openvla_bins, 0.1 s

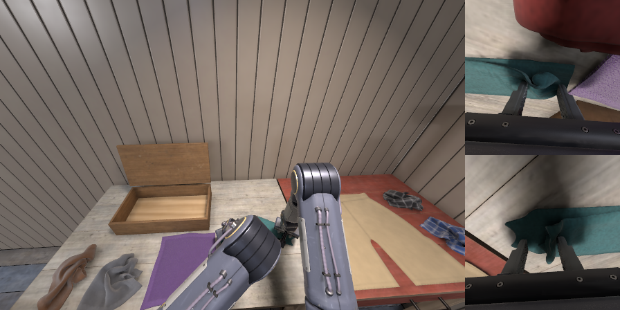R 266 399 792, 13 65 75, -89 -25 37, 45. L -37 396 798, -19 46 87, -92 21 -32, 45. Base. Camera 796, 0 -83 -56

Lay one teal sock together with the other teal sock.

130 129 127 128 128 128 118 126 129 127 128 128 128 118 128 128 128
